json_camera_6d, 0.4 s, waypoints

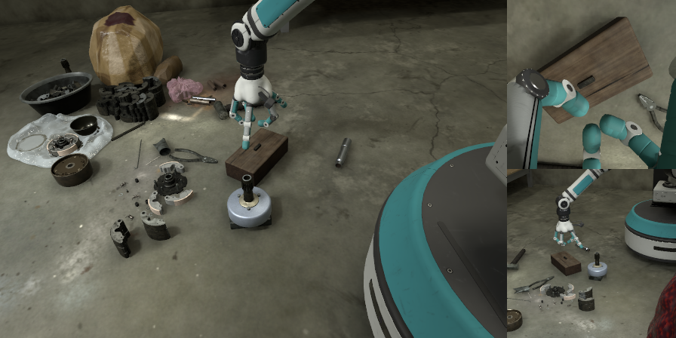R 4 -126 929, 5 75 66, -87 -30 40, 18, tips 0 -18 131, 109 -36 132, 9 13 131, -9 13 131, -111 -36 131. Camera 686, -5 -74 -67
{"arm": {"position": [0.004, -0.126, 0.929], "rotation": [-0.497, 0.594, -0.632, -0.866, -0.300, 0.400], "gripper": 0.018, "thumb": [0.000, -0.018, 0.131], "index": [0.109, -0.036, 0.132], "middle": [0.009, 0.013, 0.131], "ring": [-0.009, 0.013, 0.131], "little": [-0.111, -0.036, 0.131]}}

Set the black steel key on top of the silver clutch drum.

{"arm": {"position": [0.008, -0.083, 0.982], "rotation": [-0.550, 0.579, -0.602, -0.834, -0.336, 0.438], "gripper": 0.021, "thumb": [0.000, -0.018, 0.133], "index": [0.113, -0.036, 0.129], "middle": [0.011, 0.015, 0.133], "ring": [-0.011, 0.015, 0.133], "little": [-0.113, -0.036, 0.129]}}
